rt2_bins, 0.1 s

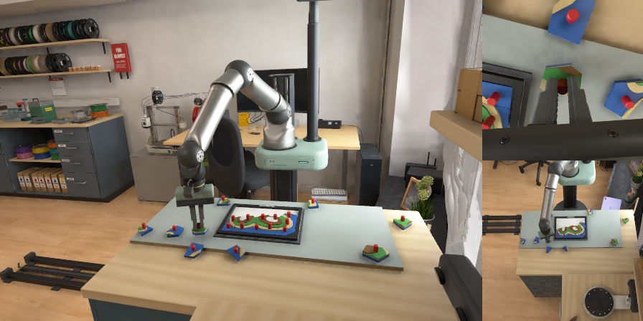R 648 -182 65, 0 0 -100, 30 -95 0, 11. Base. Camera 1441 170 544, -92 -24 -31, -23 97 -6

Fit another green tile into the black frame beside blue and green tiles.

0 123 137 135 128 128 126 254 128 128 128
